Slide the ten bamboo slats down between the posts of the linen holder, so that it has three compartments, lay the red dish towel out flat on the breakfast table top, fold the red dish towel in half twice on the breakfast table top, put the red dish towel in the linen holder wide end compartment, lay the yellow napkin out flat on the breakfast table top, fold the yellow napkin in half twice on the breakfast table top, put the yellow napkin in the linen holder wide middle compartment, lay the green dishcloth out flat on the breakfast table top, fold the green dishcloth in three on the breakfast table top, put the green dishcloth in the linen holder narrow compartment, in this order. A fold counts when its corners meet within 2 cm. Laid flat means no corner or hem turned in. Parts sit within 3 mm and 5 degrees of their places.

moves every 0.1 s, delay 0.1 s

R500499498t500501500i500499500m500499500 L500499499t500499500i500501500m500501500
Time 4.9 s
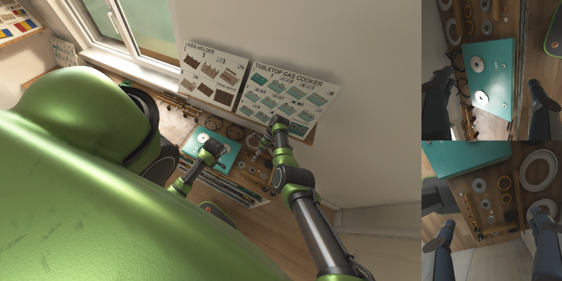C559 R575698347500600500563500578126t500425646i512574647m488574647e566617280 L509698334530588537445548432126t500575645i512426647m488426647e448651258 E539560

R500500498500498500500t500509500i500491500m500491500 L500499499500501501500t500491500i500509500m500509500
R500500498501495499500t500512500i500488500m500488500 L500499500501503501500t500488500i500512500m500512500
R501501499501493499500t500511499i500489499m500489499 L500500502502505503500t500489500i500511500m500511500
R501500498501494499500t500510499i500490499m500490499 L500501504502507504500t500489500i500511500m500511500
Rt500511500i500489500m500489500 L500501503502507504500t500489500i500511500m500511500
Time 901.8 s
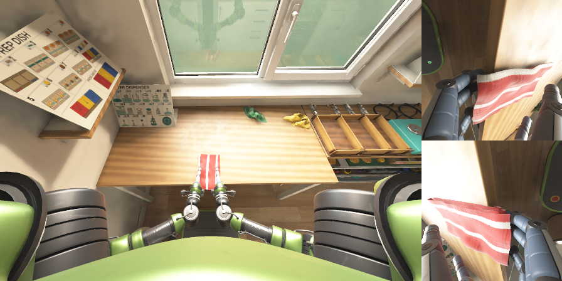C558 R506711306485584552495552415101t500403633i512521647m488522647e589646232 L484712306515584552494448585101t500597632i512479647m488478647e404644226 E500558

hold
hold
R500499500
hold
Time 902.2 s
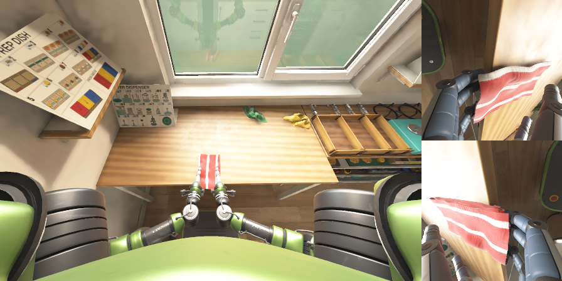C558 R506710306485584552495551414101t500403633i512521647m488522647e590646232 L484710306515585551495449586101t500597632i512479647m488478647e404644226 E500558

hold
R501500502 L500500501501500500500
R502500504 L501500503
R502500506501500500500 L501500505
R503499507 L502500507501500500500
R502496505 L501497506
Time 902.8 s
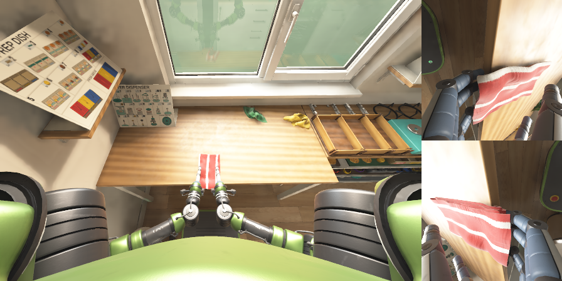C558 R506710307485584552495552414101t500403633i512521647m488522647e589646231 L484710307515584552495448585101t500597632i512479647m488478647e405644225 E500558

R501493503501500500500 L501494505501500500500
R500489501 L500490503
R500487501 L499488502
R500488503 L499488503i500502499
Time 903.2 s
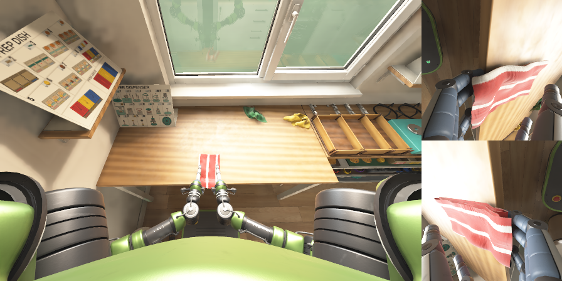C558 R507708308485584553495552415101t500403633i512521647m488522647e589646230 L484709309515584552495448585102t500597632i512478647m488478647e406644224 E500558

R500490505499500500500 L499489504i500504498
R500493506 L500492505499500500500i500506497
R500495506 L500495505i500508497
R501497504499500500500 Li500510497
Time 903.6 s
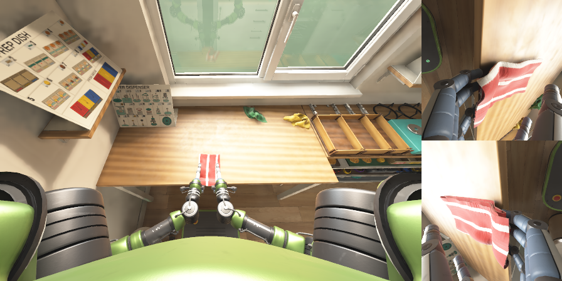C558 R507705310485584552495552415101t500403633i512521647m488522647e589646229 L484706310515584552495448585103t500597632i512476647m488478647e406644223 E500558

Li500500501
Li500496502
hold
Li500497501
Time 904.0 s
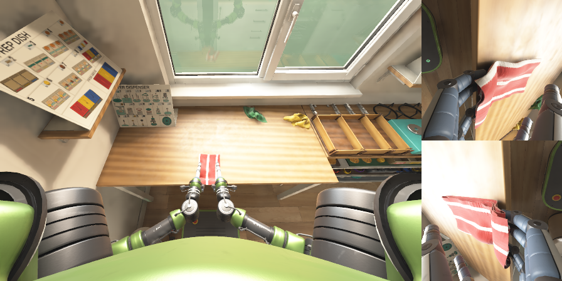C558 R507704311485584551495551414101t500403633i512521647m488522647e588646228 L484705310515584552495449586100t500597632i512482646m488478647e406644222 E500558

hold
hold
hold
R500501500
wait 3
